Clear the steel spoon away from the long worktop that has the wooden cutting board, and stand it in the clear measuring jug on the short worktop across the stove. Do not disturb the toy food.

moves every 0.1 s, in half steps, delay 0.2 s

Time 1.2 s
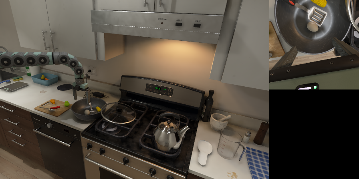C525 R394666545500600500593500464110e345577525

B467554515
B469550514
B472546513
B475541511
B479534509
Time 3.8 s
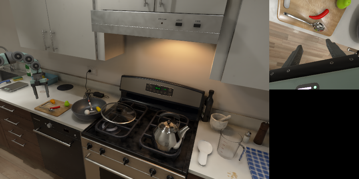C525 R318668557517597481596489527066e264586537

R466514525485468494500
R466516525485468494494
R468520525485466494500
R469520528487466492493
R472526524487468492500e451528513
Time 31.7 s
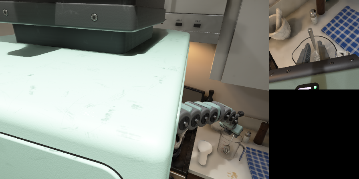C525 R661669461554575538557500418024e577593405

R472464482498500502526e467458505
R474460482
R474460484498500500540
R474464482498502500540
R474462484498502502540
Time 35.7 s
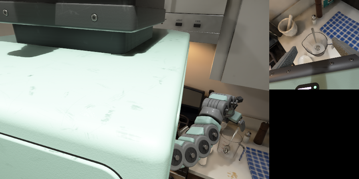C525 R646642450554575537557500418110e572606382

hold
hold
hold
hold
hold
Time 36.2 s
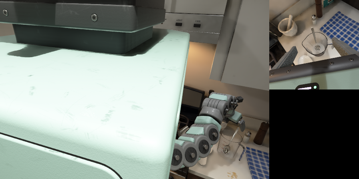C525 R646642450554575537557500418110e572606382

hold
hold
hold
hold
hold
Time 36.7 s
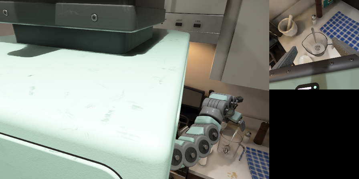C525 R646642450554575537557500418110e572606382

done
